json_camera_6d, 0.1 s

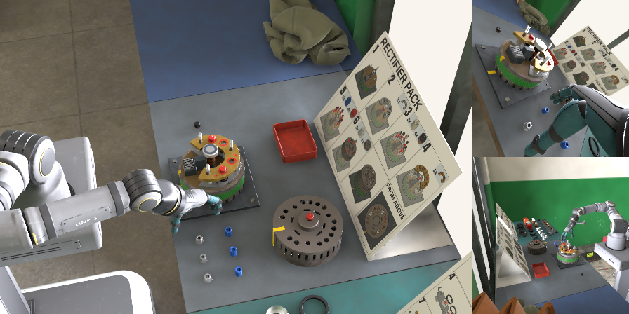R -86 130 1461, 2 64 77, 85 -41 33, 81, tips 13 -10 103, 20 89 104, 5 89 105. Base. Camera 1279, -2 -65 -76
{"arm": {"position": [-0.086, 0.130, 1.461], "rotation": [-0.527, -0.644, 0.554, 0.849, -0.414, 0.327], "gripper": 0.081, "thumb": [0.013, -0.010, 0.103], "index": [0.020, 0.089, 0.104], "middle": [0.005, 0.089, 0.105]}, "base": [0.000, 0.000, 0.000]}

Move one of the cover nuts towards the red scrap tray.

{"arm": {"position": [-0.087, 0.132, 1.463], "rotation": [-0.527, -0.644, 0.554, 0.849, -0.414, 0.327], "gripper": 0.079, "thumb": [0.013, -0.004, 0.105], "index": [0.020, 0.088, 0.105], "middle": [0.005, 0.086, 0.105]}, "base": [0.000, 0.000, 0.000]}
